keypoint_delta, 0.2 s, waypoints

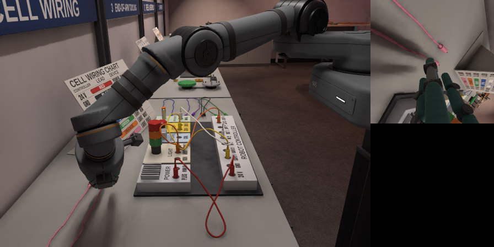R -226 421 665, -21 76 62, -94 -33 8, 34. Base. Camera 475, -1 37 93, 100 2 0

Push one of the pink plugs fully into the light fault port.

R497511507498493507499491507 B500500500
